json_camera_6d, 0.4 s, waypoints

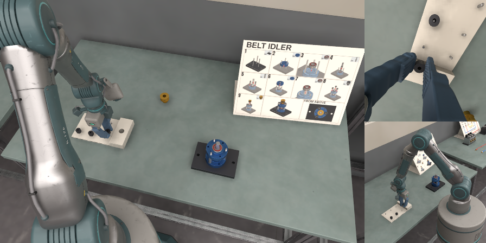R -286 30 1048, 3 56 83, 17 -82 55, 19. Base. Camera 938, -3 -56 -83
{"arm": {"position": [-0.286, 0.030, 1.048], "rotation": [-0.984, -0.126, 0.124, 0.174, -0.817, 0.551], "gripper": 0.019}, "base": [0.000, 0.000, 0.000]}

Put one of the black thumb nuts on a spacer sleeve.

{"arm": {"position": [-0.179, 0.023, 1.004], "rotation": [-0.946, -0.248, 0.210, 0.323, -0.787, 0.526], "gripper": 0.010}, "base": [0.000, 0.000, 0.000]}
